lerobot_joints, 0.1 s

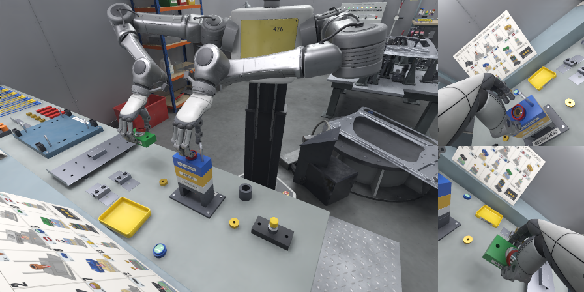R joints 63 95 -94 137 29 -57 98, 519 -411 157, -1 1 -100, 97 -26 -1, 46, tips 13 19 134, 25 82 135, 7 82 136, -11 83 131. L joints 89 23 -84 104 50 -77 92, 618 -157 223, 0 0 -100, -97 25 0, 47, tips 13 -19 134, 25 -82 135, 6 -83 135, -12 -84 131. Torso joints 829. Base. Camera 1070 83 570, -78 -26 -57, -30 95 -4
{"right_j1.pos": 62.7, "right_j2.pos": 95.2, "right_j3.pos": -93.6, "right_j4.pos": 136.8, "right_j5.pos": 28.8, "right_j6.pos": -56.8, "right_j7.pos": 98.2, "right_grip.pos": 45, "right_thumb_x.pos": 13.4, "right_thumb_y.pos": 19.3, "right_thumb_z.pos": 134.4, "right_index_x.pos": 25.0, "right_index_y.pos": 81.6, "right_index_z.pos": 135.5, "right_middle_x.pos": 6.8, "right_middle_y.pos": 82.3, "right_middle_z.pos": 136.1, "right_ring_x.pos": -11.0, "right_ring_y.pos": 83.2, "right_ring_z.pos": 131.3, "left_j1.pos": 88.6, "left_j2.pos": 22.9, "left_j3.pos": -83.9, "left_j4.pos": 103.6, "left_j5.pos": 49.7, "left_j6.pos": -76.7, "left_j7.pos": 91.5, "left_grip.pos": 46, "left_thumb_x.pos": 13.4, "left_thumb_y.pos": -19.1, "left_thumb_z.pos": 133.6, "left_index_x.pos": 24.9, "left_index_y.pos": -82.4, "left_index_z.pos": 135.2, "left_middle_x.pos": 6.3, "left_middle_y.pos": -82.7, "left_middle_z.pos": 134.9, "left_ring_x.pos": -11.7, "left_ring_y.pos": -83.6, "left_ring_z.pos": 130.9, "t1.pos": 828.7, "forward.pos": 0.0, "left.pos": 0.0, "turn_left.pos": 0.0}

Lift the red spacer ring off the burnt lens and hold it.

{"right_j1.pos": 56.7, "right_j2.pos": 94.8, "right_j3.pos": -94.5, "right_j4.pos": 133.4, "right_j5.pos": 21.4, "right_j6.pos": -52.5, "right_j7.pos": 101.1, "right_grip.pos": 31, "right_thumb_x.pos": 16.4, "right_thumb_y.pos": 45.2, "right_thumb_z.pos": 128.4, "right_index_x.pos": 23.8, "right_index_y.pos": 67.6, "right_index_z.pos": 132.6, "right_middle_x.pos": 5.8, "right_middle_y.pos": 73.0, "right_middle_z.pos": 133.1, "right_ring_x.pos": -11.0, "right_ring_y.pos": 81.2, "right_ring_z.pos": 131.3, "left_j1.pos": 86.9, "left_j2.pos": 22.2, "left_j3.pos": -85.0, "left_j4.pos": 103.0, "left_j5.pos": 47.4, "left_j6.pos": -76.0, "left_j7.pos": 92.2, "left_grip.pos": 45, "left_thumb_x.pos": 12.9, "left_thumb_y.pos": -19.1, "left_thumb_z.pos": 133.6, "left_index_x.pos": 24.7, "left_index_y.pos": -82.2, "left_index_z.pos": 135.0, "left_middle_x.pos": 6.3, "left_middle_y.pos": -82.8, "left_middle_z.pos": 134.9, "left_ring_x.pos": -11.7, "left_ring_y.pos": -84.1, "left_ring_z.pos": 130.9, "t1.pos": 829.0, "forward.pos": 0.0, "left.pos": 0.2, "turn_left.pos": 0.0}
